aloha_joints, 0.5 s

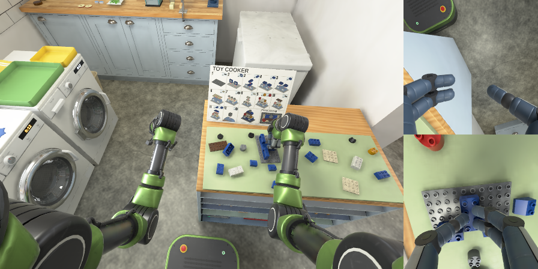R joints 9 15 92 10 -73 165, 600 -287 57, -8 1 -100, -99 -11 8, 4, tips 0 -11 145, 12 10 146, -12 9 146. L joints -7 9 102 -36 -93 -120, 541 227 76, 0 -1 -100, 49 87 0, 44, tips 0 31 129, 12 -30 130, -12 -30 131. Torso joints 712. Base. Camera 103 7 826, 56 5 -83, 9 -100 0
[-0.129, 0.159, 1.787, -0.636, -1.628, -2.094, 0.35, 0.000, 0.031, 0.129, 0.012, -0.030, 0.130, -0.012, -0.030, 0.131, 0.162, 0.265, 1.601, 0.181, -1.274, 2.871, 0.03, 0.000, -0.011, 0.145, 0.012, 0.010, 0.146, -0.012, 0.009, 0.146, 0.712, 0.000, 0.000, 0.000]

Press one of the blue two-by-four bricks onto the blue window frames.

[-0.130, 0.166, 1.778, -0.637, -1.628, -2.094, 0.35, 0.000, 0.031, 0.129, 0.012, -0.030, 0.130, -0.012, -0.030, 0.130, 0.160, 0.266, 1.584, 0.180, -1.264, 2.870, 0.02, 0.000, -0.010, 0.146, 0.012, 0.010, 0.147, -0.012, 0.009, 0.146, 0.711, 0.000, 0.000, 0.000]
